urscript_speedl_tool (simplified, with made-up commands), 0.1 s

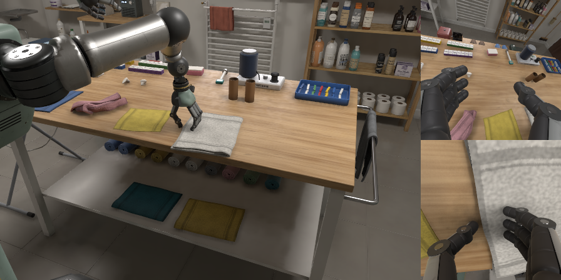R -96 605 1136, 10 99 -3, 95 -10 -29, 40, tips 0 -30 145, 23 28 146, 0 28 147, -23 28 147. L -406 220 1387, 49 55 68, 87 -20 -46, 76, tips 0 48 145, 23 -46 147, 0 -46 147, -23 -46 147. Camera 1466, 0 51 86, 100 1 0

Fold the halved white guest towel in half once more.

right: speedl(in_tool([0.000, 0.000, 0.000, 0.00, 0.00, 0.00]), a=5)
right: rq_move(174)
right: set_thumb([0.000, 0.000, 0.000])
right: set_index([0.000, 0.000, 0.000])
right: set_middle([0.000, 0.000, 0.000])
right: set_ring([0.000, 0.000, 0.000])
left: speedl(in_tool([0.000, -0.004, 0.000, 0.00, 0.00, 0.00]), a=5)
left: rq_move(102)
left: set_thumb([0.000, 0.000, 0.000])
left: set_index([0.000, 0.000, 0.000])
left: set_middle([0.000, 0.000, 0.000])
left: set_ring([0.000, 0.000, 0.000])
